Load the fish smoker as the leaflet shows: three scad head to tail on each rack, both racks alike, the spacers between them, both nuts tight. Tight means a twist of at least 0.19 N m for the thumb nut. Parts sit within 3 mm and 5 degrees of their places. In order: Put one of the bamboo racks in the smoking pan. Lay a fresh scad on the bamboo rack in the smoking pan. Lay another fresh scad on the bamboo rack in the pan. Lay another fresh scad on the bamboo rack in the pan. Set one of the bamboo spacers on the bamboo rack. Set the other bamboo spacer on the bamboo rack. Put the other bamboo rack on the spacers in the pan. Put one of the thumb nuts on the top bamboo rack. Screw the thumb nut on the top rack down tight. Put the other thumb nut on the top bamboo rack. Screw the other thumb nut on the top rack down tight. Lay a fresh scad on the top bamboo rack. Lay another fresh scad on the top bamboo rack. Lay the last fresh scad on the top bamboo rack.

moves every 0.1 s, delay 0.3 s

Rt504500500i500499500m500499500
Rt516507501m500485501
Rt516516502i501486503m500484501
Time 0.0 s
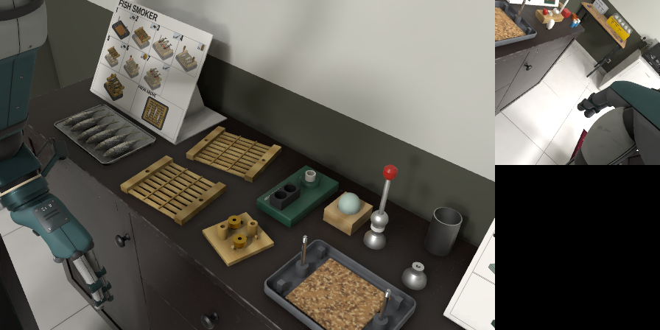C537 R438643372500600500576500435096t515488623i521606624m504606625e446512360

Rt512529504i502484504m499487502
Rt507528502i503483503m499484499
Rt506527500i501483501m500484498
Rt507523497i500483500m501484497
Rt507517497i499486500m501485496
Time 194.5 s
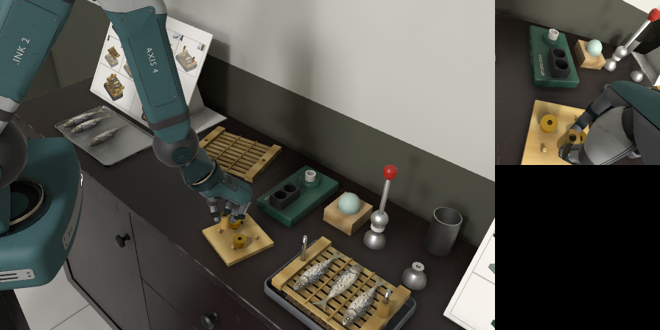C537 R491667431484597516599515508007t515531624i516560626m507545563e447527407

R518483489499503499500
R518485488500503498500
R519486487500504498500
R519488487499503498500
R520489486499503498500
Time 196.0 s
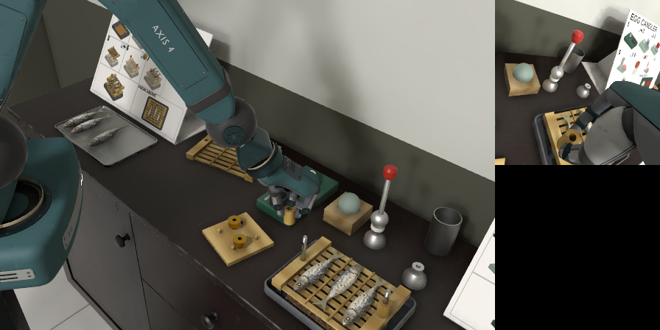C537 R522648413495599516599507490007t515531624i516560626m507545563e444524397

R505507496
hold
hold
hold
R500502500501501500500
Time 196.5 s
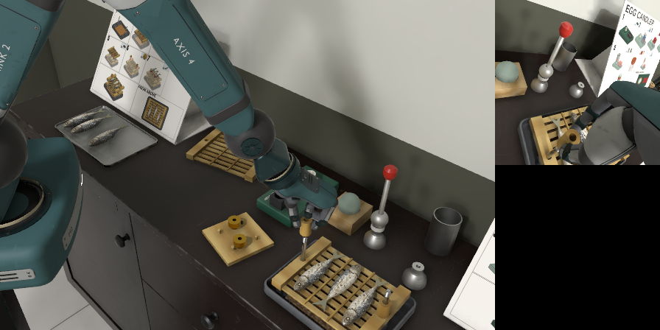C537 R527651410495599516599507488007t515531624i516560626m507545563e448527396

R500504499501502500500
R500505499501502500500
R500506500
R500506500
R500506500
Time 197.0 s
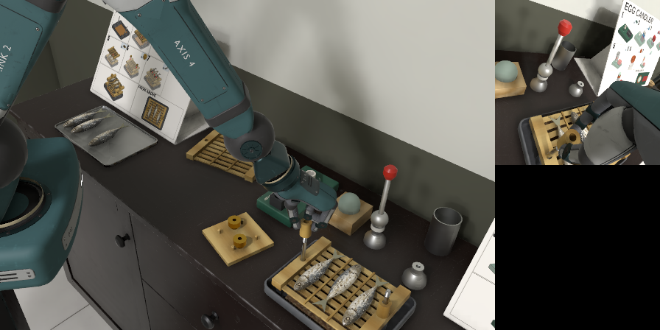C537 R527652410495598517599507486007t515531624i516560626m507545563e449527396

R500505500
R501504500
hold
R500501500
hold
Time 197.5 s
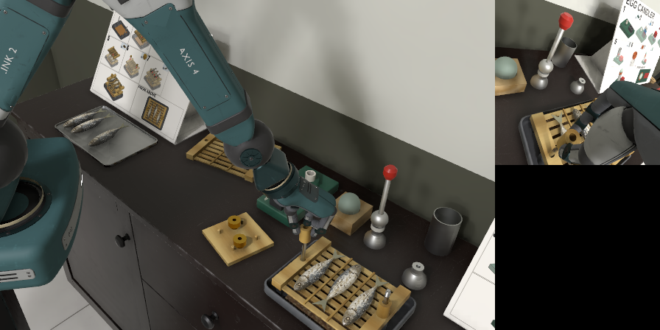C537 R527655410496598517599507485007t515531624i516560626m507545563e452529397

hold
R500503500
R500506500
R500508500
R499510500
R499511500
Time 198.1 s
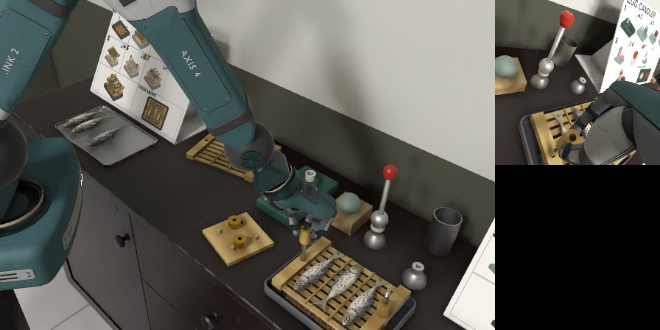C537 R527657410496598517599507485007t515531624i516560626m507545563e453529397

R499511500
R500510500
R500510500
R500510499
R500510500
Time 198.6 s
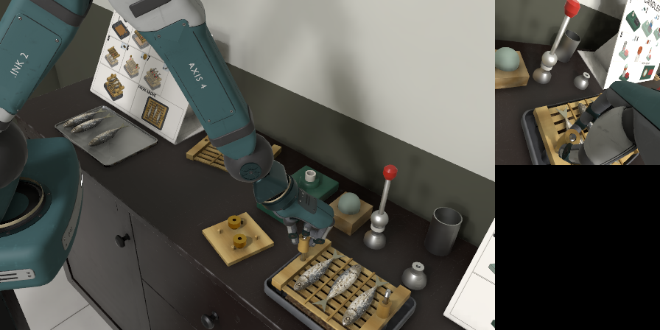C537 R527662410496598517599507486007t515531624i516560626m507545563e457533397

R500509500
R500507500
R500504499
hold
hold
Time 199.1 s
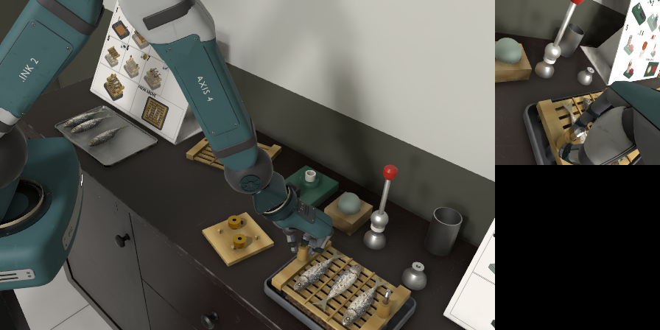C537 R527667410495598517599507485007t515531624i516560626m507545563e461536397

hold
Rt500506499i501494499
Rt500501500i500500501
Rt500498500i500502500
Rt500496500i499504499
Rt500491500i499510499m500500502
Ri499510499m500498506
Rt500496500i500506500m500499504
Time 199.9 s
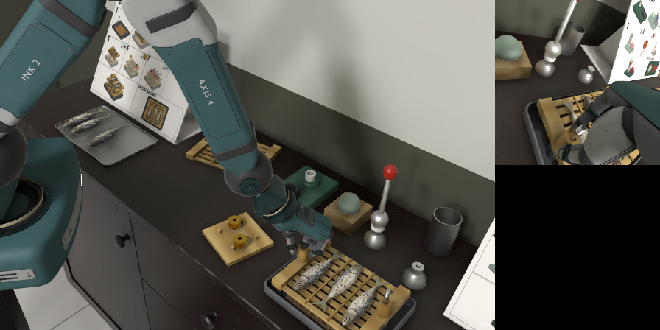C537 R527668410496598517599507485010t515528625i515562626m507545563e461536397

Rt500500499m500499508
Rt500501500
Rt500501500i500499500m499500506
Rm499500502
Rm500500502
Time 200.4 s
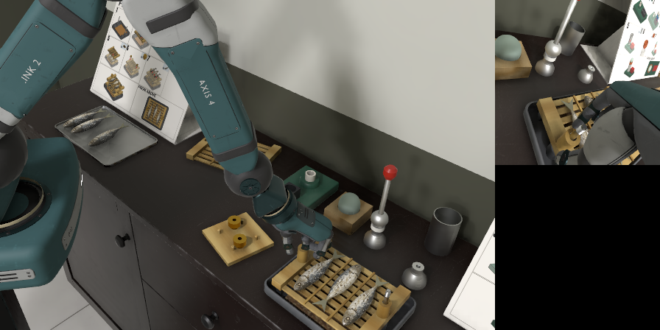C537 R527668410496598517599507485020t515523624i515571625m507544571e462536397

Rm500500501
R500493500
R499482500
R498473501
R498470502500500501500
R497474507500498501500
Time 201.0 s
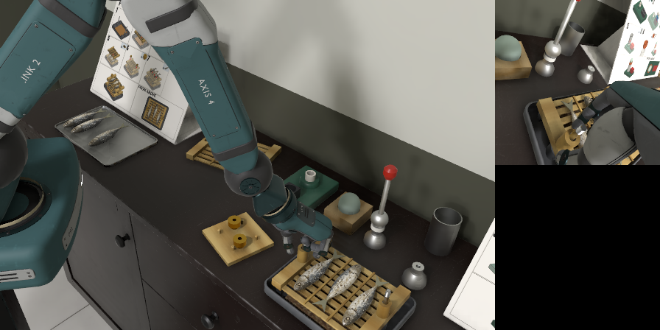C537 R527666410496598517599507485019t515523625i515571625m506543574e459533397

R494479517499495501500
R490486526499492502500
R487493532499490502500
R486497536499489502500
R486498539499489502500
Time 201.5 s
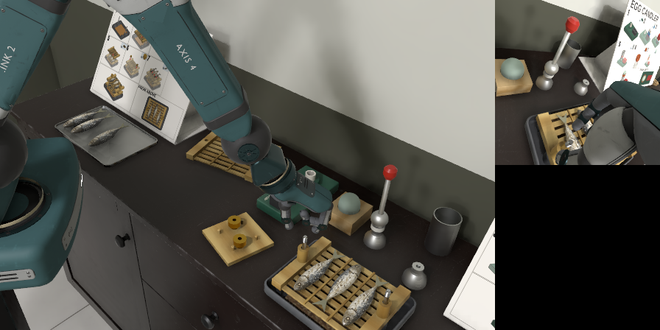C537 R524652415494598516599508491019t515523625i515571625m506543574e448526399

R486498540498488502500
R485497540498487502500
R484498541498488502500
R484500541498488502500
R483502542498487502500
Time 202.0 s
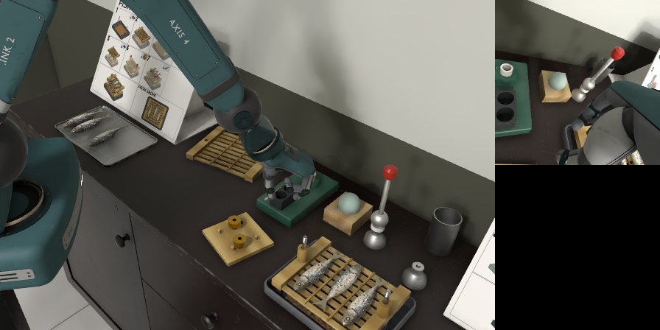C537 R516650434487599511599512512019t515523625i515571625m506543574e444525405

R482505543498486502500
R480507543498486502500
R479508542497486502500
R479507541497486501500
R479507540497486501500
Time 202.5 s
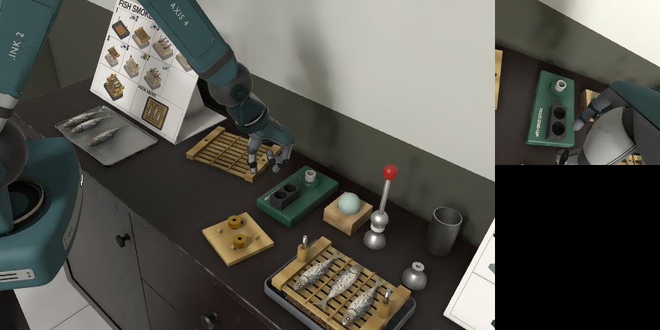C537 R507652455482598502592516536019t515523625i515571625m506543574e443527414

R479507540498487501500
R477509540498487501500
R477509540497486501500
R478507539497486501500
R479507538497487500500
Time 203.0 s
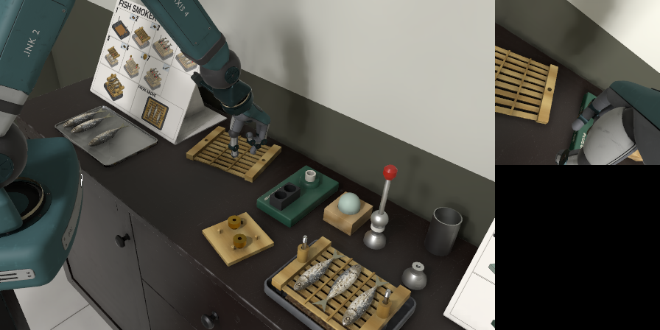C537 R496656476481598491579521557019t515523625i515571625m506543574e443531425

R481507536498488500500
R482508535498489500500
R481511534499490500500
R480512531499492500500
R480512528499493500500
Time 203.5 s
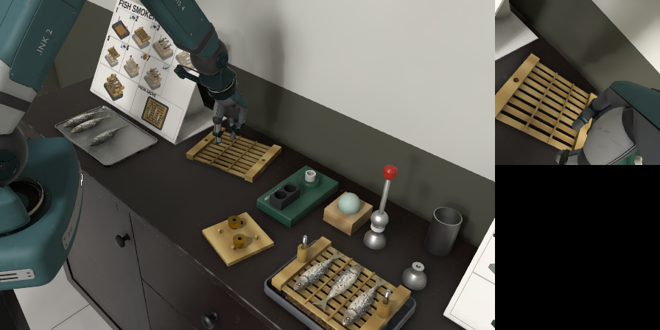C537 R485660496483597481562525574019t515523625i515571625m506543574e442537437

R480512526500494500500
R480513524500495500500
R483515521500495500500
R488519516500496500500
R493516510
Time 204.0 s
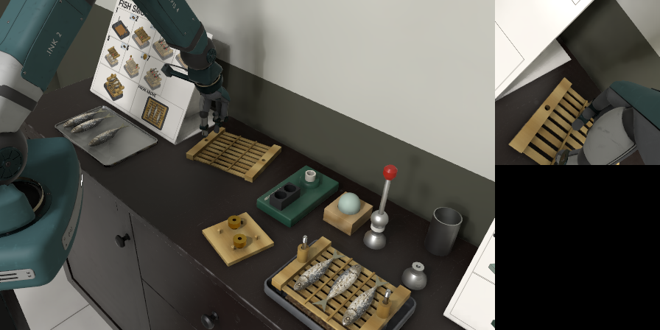C537 R475667511486596476550527582019t515523625i515571625m506543574e439545447

R496508505
hold
hold
hold
R499502500
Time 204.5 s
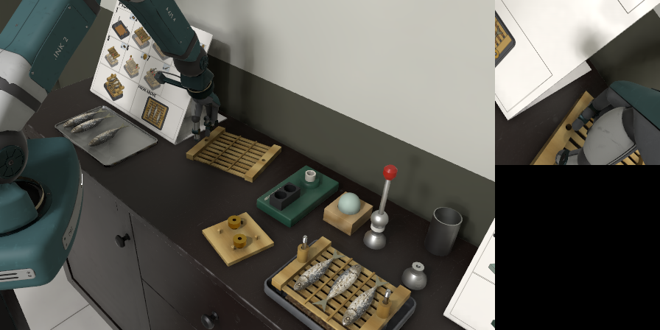C537 R470674517487596476547528584019t515523625i515571625m506543574e439550452

R499504500
R499505500500499500500
R499506500
R499506499
R500504499
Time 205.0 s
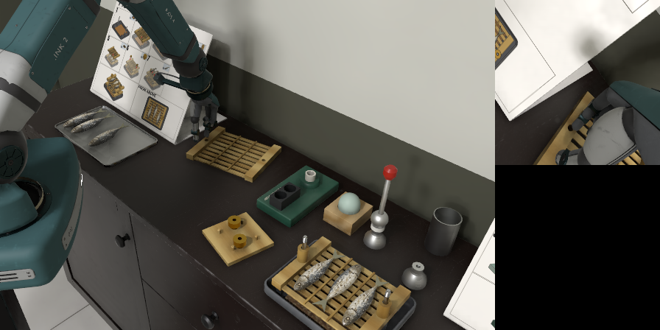C537 R470675517487596476546528584019t515523625i515571625m506543574e439550453

R500502499
hold
R500500500
hold
R499500499
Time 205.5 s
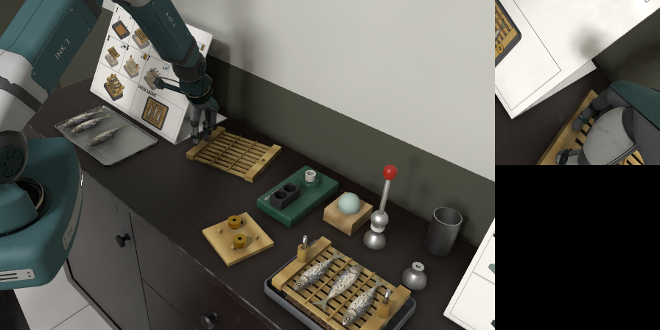C537 R470677517487596476546528584019t515523625i515571625m506543574e440551453

R497500496
R495500492
R494501490
R493502488
R492502488
R491502487i500499500
R491502486
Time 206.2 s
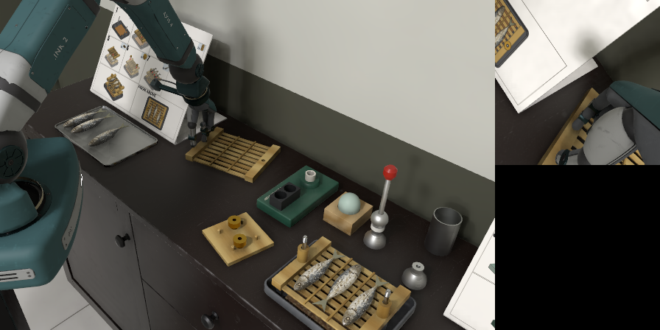C537 R468677514487596476546527585019t515523625i515571625m506543574e439549452

R491502485i501498500
R491502485
R492502485
R494502485i500499500
R495501483
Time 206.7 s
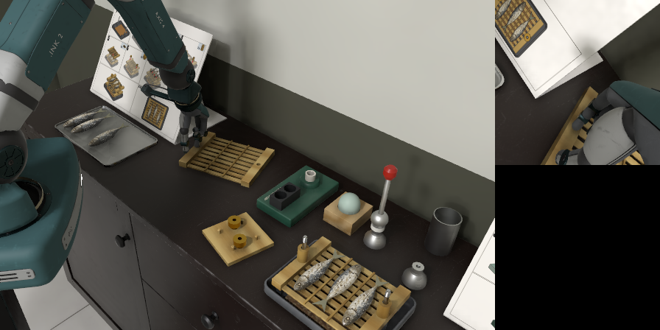C537 R463677507487596476546527585019t515523625i515570625m506543574e437545449

R496501483499501500500
R497501484
R497501485499501500500i499500500
R496501486
R496501488500501500500
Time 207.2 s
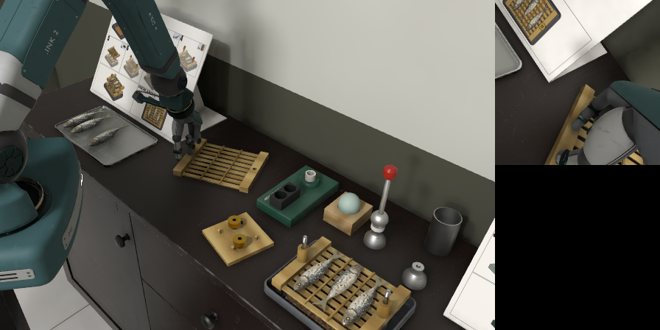C537 R460677499487596476547527584019t515523625i516570625m506543574e436542446

R498501490
R499501493499501501500
hold
hold
hold
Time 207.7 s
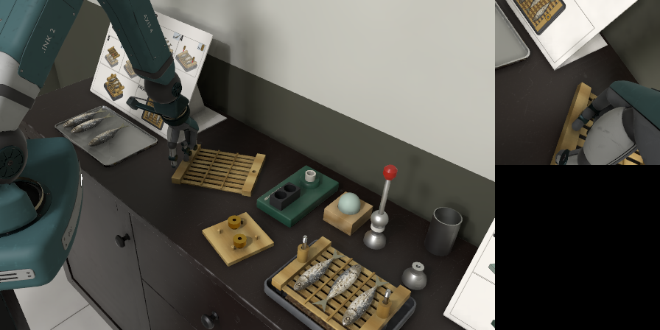C537 R459677493487596477548527584019t515523625i515570625m506543574e436540444

R496500496499497499500
R492500493498494499500
R489500492498494499500
R488500492499494499500
R488500491499493499500
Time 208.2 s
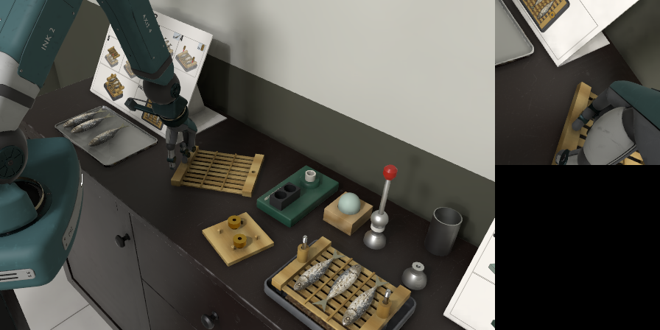C537 R457677491488596474545528585019t515523625i515570625m506543574e435539444

R488501490498493499500
R488500489498493499500
R489500488499493498500
R490501488499493498500
R491501487498493499500i501499500
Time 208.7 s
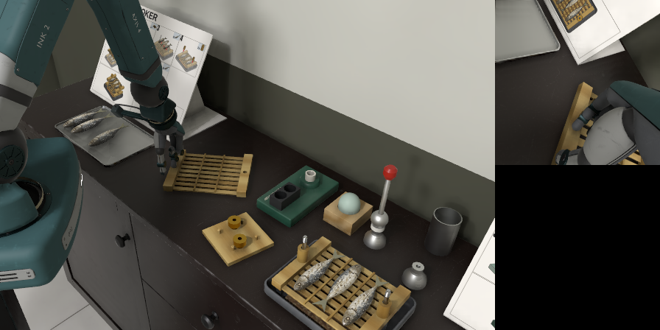C537 R451677485494595471534530589019t515523625i515570625m506543574e432537443

R492501487498494499500
R493500487499494499500
R494501487499495499500
R496501489499495499500
R497501493
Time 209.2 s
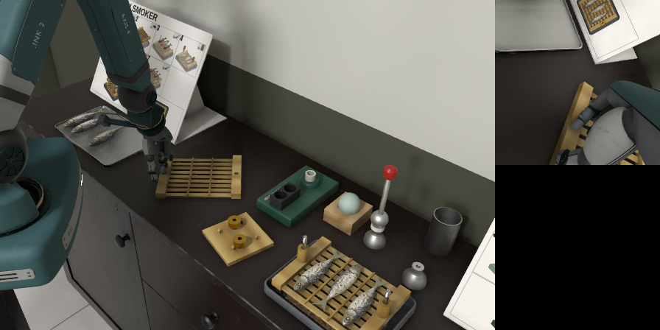C537 R447677478501595469524530592019t515523625i515571626m506543574e430535441

R499501497499499500500
hold
hold
R500501497
R500501495499499500500
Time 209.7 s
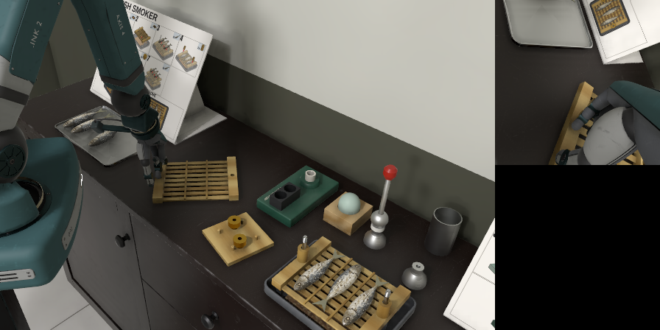C537 R446677475504595468520531593019t515523625i516570625m506543574e430534440

R500501493499498500500i499499500
R500501492499498499500i499499499
R500500493
R500500494499499500500
R501500496
Ri500500501
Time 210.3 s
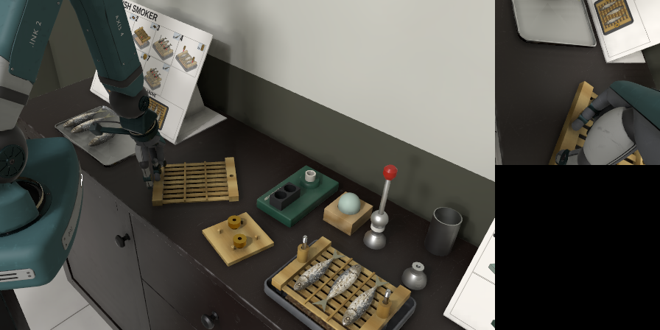C537 R445677472506594467517531593019t515523625i515570625m506543574e430533439

hold
R500500500
hold
hold
R502493500501504501500t500499500i500502500
R504486501502509502500
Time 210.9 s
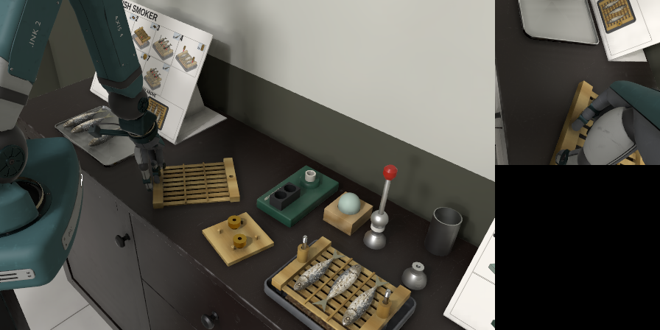C537 R446677471506594467517532593019t515523625i515570626m506543574e430533439

R506486502502511503500
R508491502502512503500
R510494504502513503500
R511497504502514503500
R513498505503514503500
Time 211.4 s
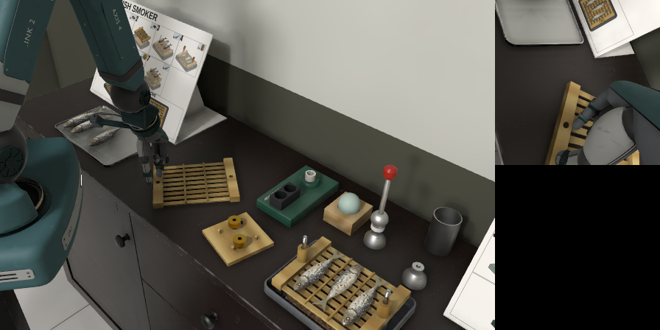C537 R448672472498595469530530590021t515522625i515572626m506544574e429530434

R514499505503514503500
R515499504504515503500
R515499504504515503500
R516499505505515502500
R517498505505516502500
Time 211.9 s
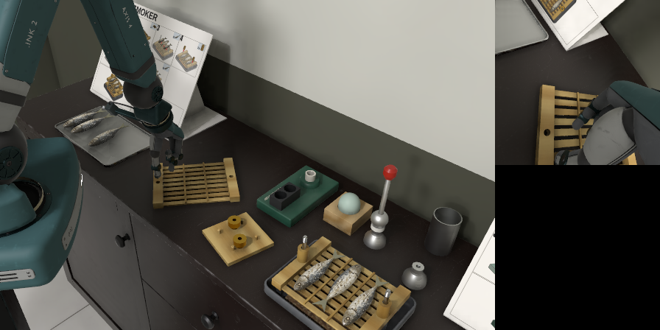C537 R454671475484596477553528580021t515522625i515572626m506544574e432531433

R517498505505516503500
R517499506506516502500
R519499506506515502500
R520499506506515502500
R521499505507515501500
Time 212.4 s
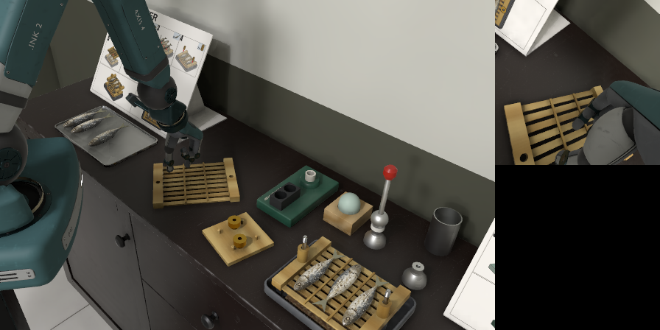C537 R462670479474596493573524564021t515522625i515572626m506544574e436532433

R521500504508515501500
R520502501507515501500
R520504498507515501500
R519504497508514500500
R519504497508513500500
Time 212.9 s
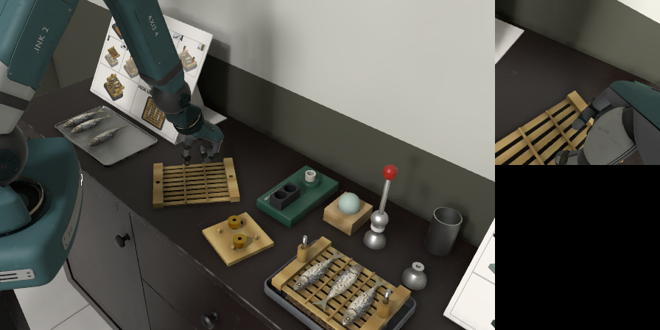C537 R473670483472595513588520543021t515522625i515572626m506544574e441534433

R520504497508513500500
R520504496508512500500
R519504497507511499500
R518506497507510499500
R515510498505507499500
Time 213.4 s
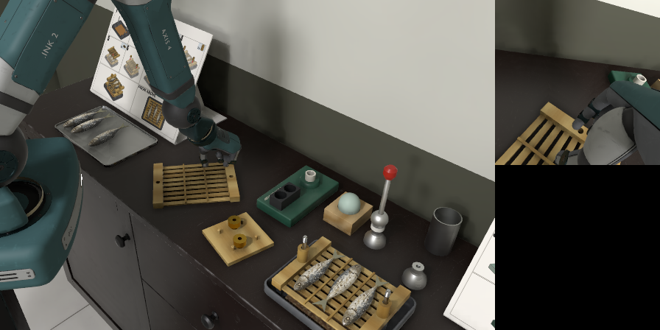C537 R484672483477591533596517522021t515522625i515572626m506544574e447538434

R511512498503504499500
R506508498
R502502499500501500500
hold
hold
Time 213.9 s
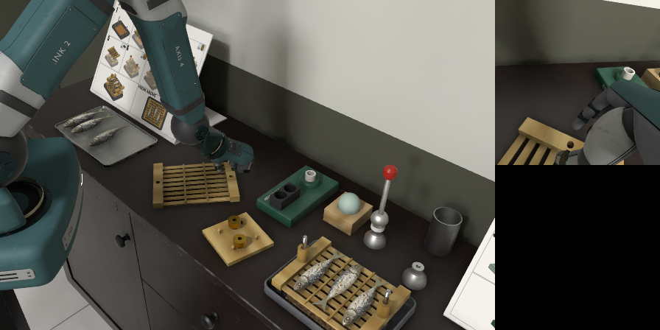C537 R491677483482589543598514512021t515522625i515572626m506544574e453543435

R501503500499499500500
R501506500498498499500
R500507500498497499500
R499508500498498500500
R499508501
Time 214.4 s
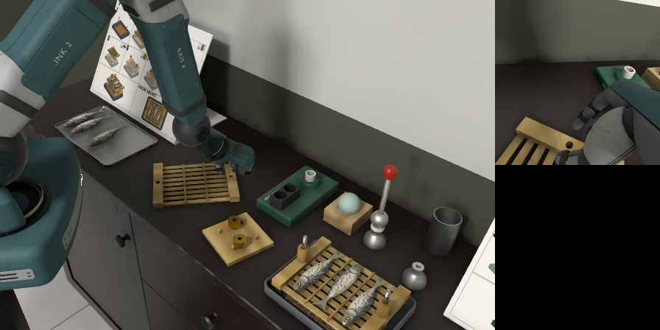C537 R491678483482589542598514513021t515522625i515572626m506544574e453544436

R500507501
hold
hold
hold
Rt500506500i500495500
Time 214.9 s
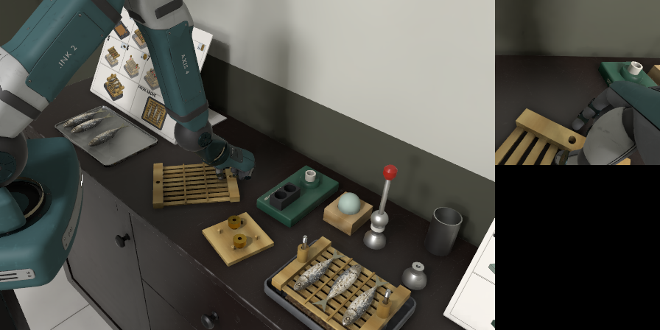C537 R491681483481590540598514515020t515522625i515572625m506544574e455547437

hold
Rt500506500i500494500
Rt500505500i500494500
Rt500505500i500494500
Rt500505500i500494500
Rt500502499i500498499
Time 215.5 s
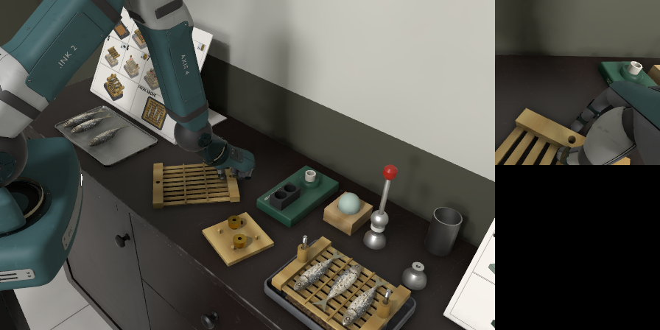C537 R491681483481590540598514515012t515528625i515566626m506544574e455547437

Rt501513496i502487496m500500498
Rt502524491i504477491m500500497
Rt502525491i504477491
Rt501516495i503485495m500500497
Rt501514496i502487496m500500497
Rm500500497
Rm500500497
hold
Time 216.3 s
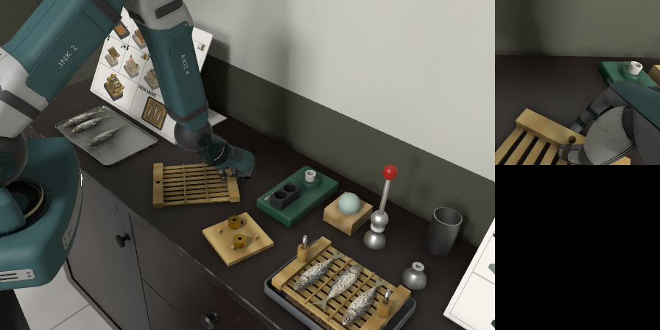C537 R491681483481590540598514515008t516530624i516562625m506544570e455547437

Rm500500497
R500497500
R501494500m500500497
R500492500
R500491500m500501497
R500491500
